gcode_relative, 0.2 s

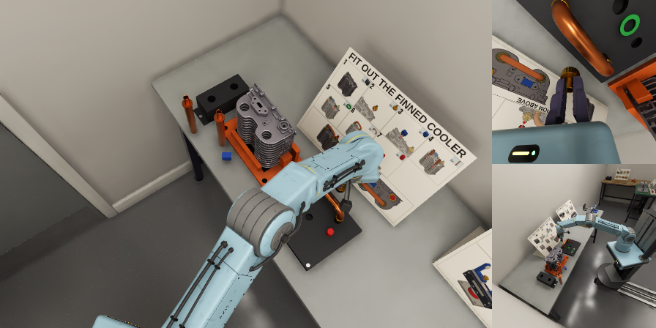R 681 -269 101, 0 0 -100, -34 94 0, 11. Base. Camera 233 -139 1081, 40 12 -91, 30 -95 0

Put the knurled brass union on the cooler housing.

G91 G1 X8.0 Y17.9 Z20.3 A0.0 B0.0 C8.1 S0.0
